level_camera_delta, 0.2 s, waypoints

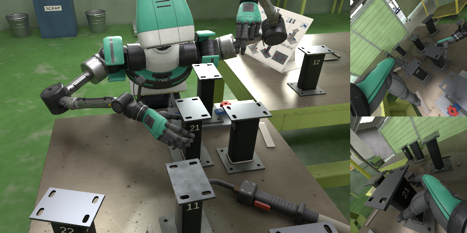R 34 591 832, 90 37 23, 25 0 -97, 96, tips 15 -12 123, 21 104 125, 4 106 125, -13 107 122, -28 104 102. L 215 375 991, -1 99 -11, 17 11 98, 96, tips 15 12 123, 24 -106 124, 7 -106 125, -10 -40 66, -21 -39 60. Base. Camera 722, 0 55 83, 100 0 0

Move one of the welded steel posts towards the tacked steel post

R520499506500500500500t500501500i500502499m500500500r500499500l501500500 L500500500t500499500i500499500m500500500r500500500l500500500 B500500500
